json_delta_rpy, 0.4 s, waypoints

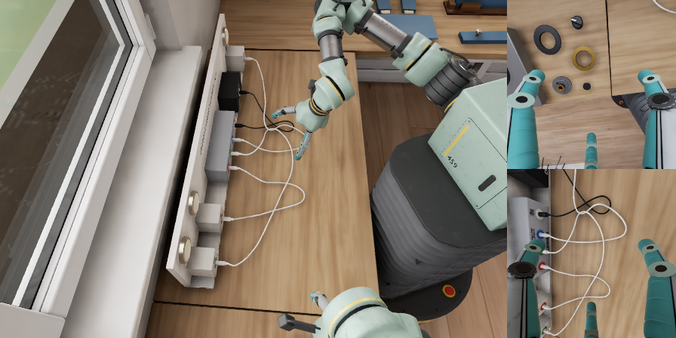R 411 -309 873, 21 -27 -94, -64 68 -35, 142, tips 0 -82 147, 71 41 147, -71 41 147. L 561 242 991, 0 0 -100, 0 -100 0, 142, tips 0 82 147, 71 -41 147, -71 -41 147. Base. Camera 684 254 1690, -11 -50 -86, -96 29 -4

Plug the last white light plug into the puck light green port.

{"right": {"position": {"x": -42.7, "y": -100.6, "z": -4.7}, "rotation": {"roll": 3.6, "pitch": 7.6, "yaw": -6.9}, "thumb": {"thumb_x": 0.0, "thumb_y": -0.9, "thumb_z": -0.4}, "index": {"index_x": -0.2, "index_y": -0.6, "index_z": 0.0}, "middle": {"middle_x": 0.4, "middle_y": 0.5, "middle_z": 0.1}}, "left": {"rotation": {"roll": 0.0, "pitch": -0.1, "yaw": 0.0}}, "base": {"forward": -0.3, "left": -0.5, "turn_left": 0.0}}
